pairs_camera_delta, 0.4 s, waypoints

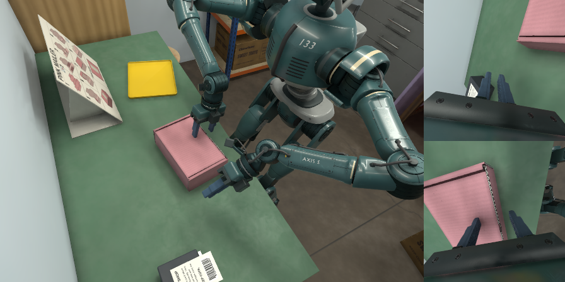R -32 -36 967, -21 67 71, 79 -30 53, 62. L -8 149 765, -77 58 27, 46 20 87, 15. Base. Camera 823, 7 -61 -79

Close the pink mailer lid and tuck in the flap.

R: position x=+0 y=+0 z=+0 rotation rx=+0.1 ry=+0.1 rz=-0.1 grip=-1 | L: position x=+35 y=+52 z=-19 rotation rx=-9.7 ry=-11.1 rz=+7.2 grip=+5
